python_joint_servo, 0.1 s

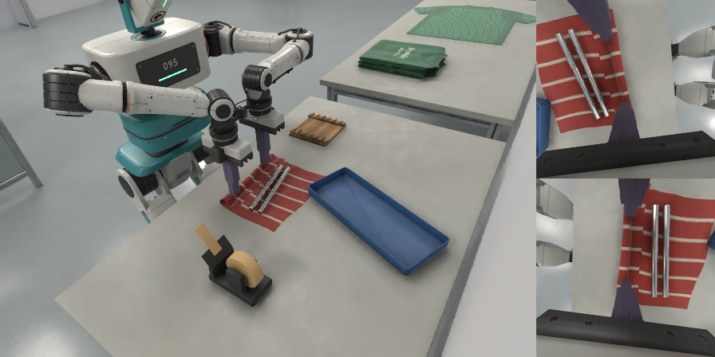R joints 113 20 -118 95 -68 70 149, 458 -80 28, -1 0 -100, 99 11 -1, 0. L joints 89 26 -86 102 -90 93 -8, 429 73 29, 0 0 -100, -100 -10 0, 0. Torso joints 300. Base. Camera 1065 -519 659, -57 53 -63, 73 68 -8
right.servo_j([1.978, 0.354, -2.062, 1.664, -1.191, 1.218, 2.609])
right.gripper.move(0.000)
left.servo_j([1.548, 0.456, -1.502, 1.780, -1.575, 1.630, -0.148])
left.gripper.move(0.000)
torso.move(0.300)
base.move(0.000, 0.000, 0.000)

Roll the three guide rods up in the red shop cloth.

right.servo_j([1.977, 0.354, -2.063, 1.667, -1.194, 1.215, 2.612])
left.servo_j([1.547, 0.455, -1.504, 1.781, -1.578, 1.629, -0.146])
